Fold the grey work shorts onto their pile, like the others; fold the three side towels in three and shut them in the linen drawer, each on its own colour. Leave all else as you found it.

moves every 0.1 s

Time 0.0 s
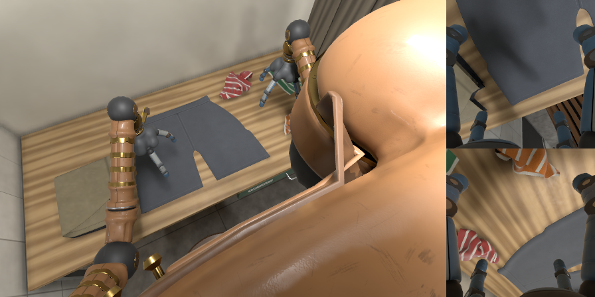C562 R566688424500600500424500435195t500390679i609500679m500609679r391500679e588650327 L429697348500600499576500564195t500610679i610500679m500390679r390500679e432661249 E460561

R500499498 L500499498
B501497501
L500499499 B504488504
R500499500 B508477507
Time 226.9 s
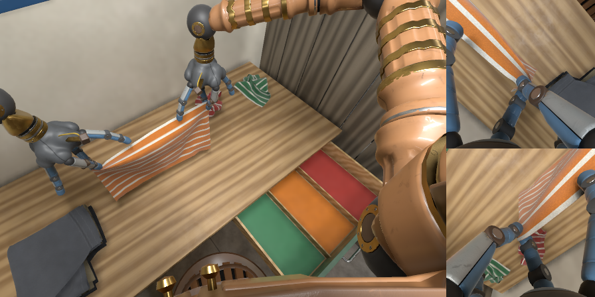C557 R489646389499600493439505579000t500492681i615500677m500507683r384500677e583544363 L406647326528596503558485420000t500504681i616500677m486496679r374500673e330570236 E485557

R522497481498500498500e512493495 L519496482493501500500
R520498481498500498500 L518497481493501500500e501494513
R519499481499500498500 L519498481493502500500e502494516
R520500481499500498500 L519498482493502500500e502496516
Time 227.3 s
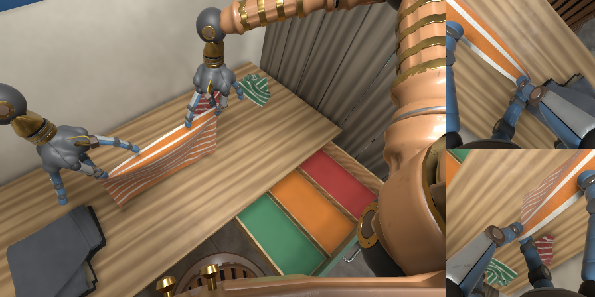C557 R497644381501600492440508579000t500492681i615500677m500507683r384500677e590538360 L414645318528596493557477421000t500504681i616500677m486496679r374500673e330567241 E485557

R520501481498500498500 L519499482493501500500
R520500481498500497500 L518498482493501500500
R521501481 L518500481493501500500
R522501481499500498500e512495495 L519501481493501500500
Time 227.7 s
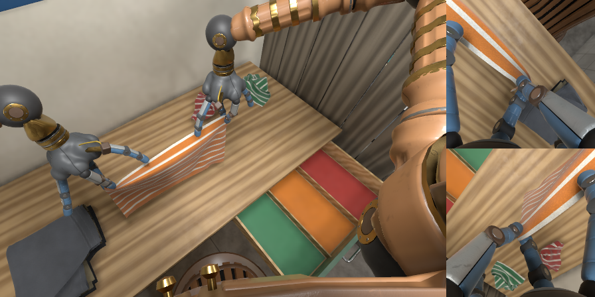C557 R506645372504599490440511579000t500492681i615500677m500507683r384500677e596537357 L422645310528594483556469423000t500504681i616500677m486496679r374500673e331566246 E485557

R522500481499500498500e511494494 L520502481493502500500
R521501480498500498500e510496495 L519502481493502500500
R521503480498500497500e510499495 L519502480492501499500
R520502480e509498495 L520503479492501499500
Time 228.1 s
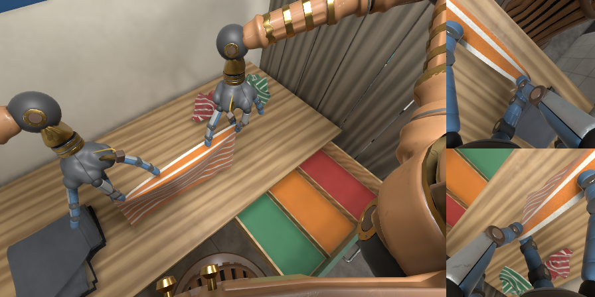C557 R514646363507599488440514579000t500492681i615500677m500507683r384500677e602534354 L431646301529592472554461426000t500504681i616500677m486496679r374500673e332567252 E485557

R519502480499500498500e509498495 L518505478493501500500
R517501480498500497500e507498496 L517504479493501500500
R514502484e504500497 L514504483494501500500
R510502490 L510502488496501500500
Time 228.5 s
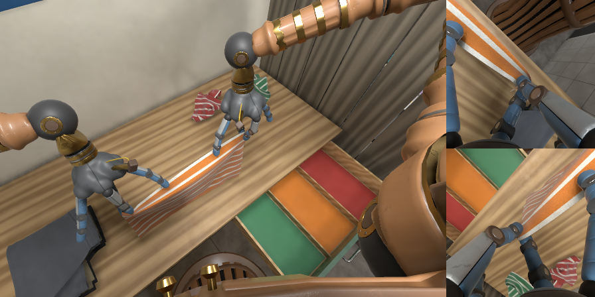C557 R520647356510599486440517578000t500492681i615500677m500507683r384500677e606532352 L437648294528589464553454429000t500504681i616500677m486496679r374500673e334570258 E485557

R505501495 L505501494
R502500498 L501500497
hold
hold
